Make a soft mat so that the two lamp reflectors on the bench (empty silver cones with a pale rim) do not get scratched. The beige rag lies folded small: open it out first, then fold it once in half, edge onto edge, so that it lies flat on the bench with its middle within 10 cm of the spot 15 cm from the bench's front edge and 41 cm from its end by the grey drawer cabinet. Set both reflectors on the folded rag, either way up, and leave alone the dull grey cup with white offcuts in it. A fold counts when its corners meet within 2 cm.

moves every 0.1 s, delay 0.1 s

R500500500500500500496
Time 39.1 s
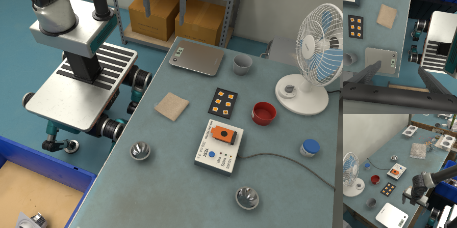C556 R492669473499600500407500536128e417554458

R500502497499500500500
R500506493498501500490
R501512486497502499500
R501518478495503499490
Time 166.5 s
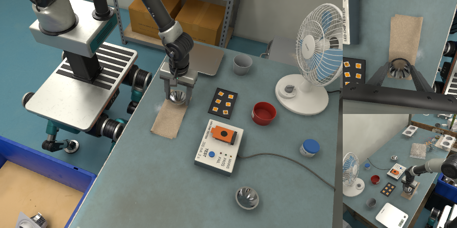C556 R505721413499600500407499536072e453586445

hold
hold
R500500500500500500510
hold
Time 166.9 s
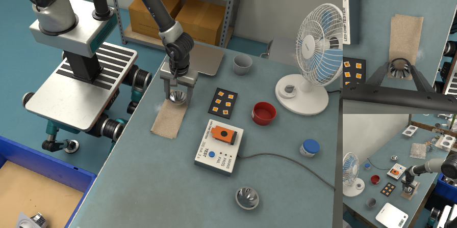C556 R505721413499600500407499537076e453586445

R500500500500500500512
hold
hold
hold
R500493501
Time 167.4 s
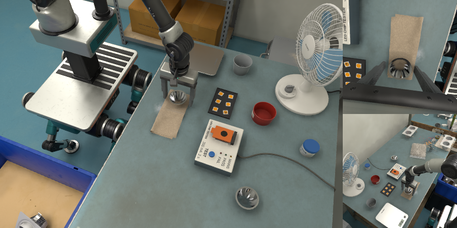C556 R505721413499600500407499537098e453586445

R500485501
R501474500
R503468497500501500504
R510466490499505496500
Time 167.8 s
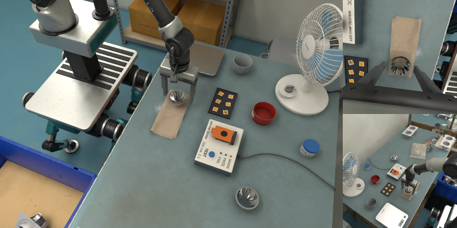C556 R505716413499600500407499536098e452583446

R517468482499510493500
R524472475499514489500
R527477471499515488500
R528478469499516487500
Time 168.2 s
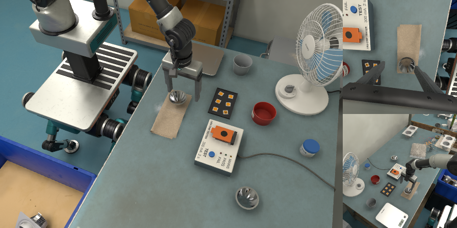C556 R512704407508600499412507547102e448579446

R528478468499516487500
R528479468500516487500
R528480467500516487500
R527481467501516487500
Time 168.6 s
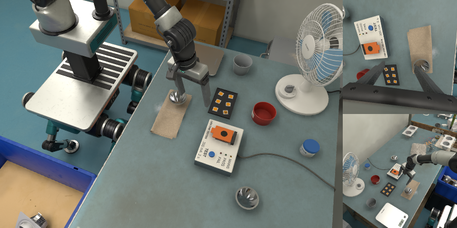C556 R521697396522597495425520563102e445578443

R526480467501517487500
R525480467501517487500
R525482468501516486505
R524483468501516486500
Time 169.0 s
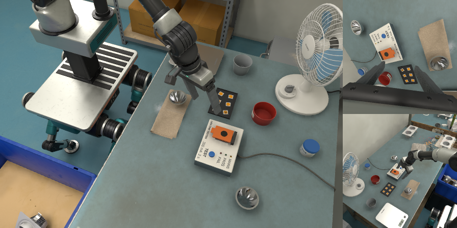C556 R530690384535593491442529576102e444579439

R524483468502516486497
R523483467502516486500
R523483466502515486500
R521484464502515486500
